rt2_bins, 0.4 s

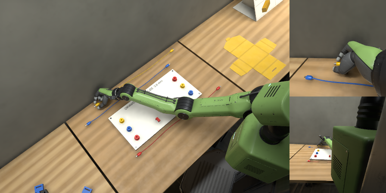R 808 5 25, 37 60 -71, 87 -49 4, 13, tips 15 27 124, 15 67 126, 7 44 74, -10 40 66. Base. Camera 258 398 1104, 27 -43 -86, -90 -43 -6

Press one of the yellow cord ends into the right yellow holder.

0 128 126 125 128 128 128 219 128 128 128 128 128 128 128 128 128 128 128 128 128 128 128
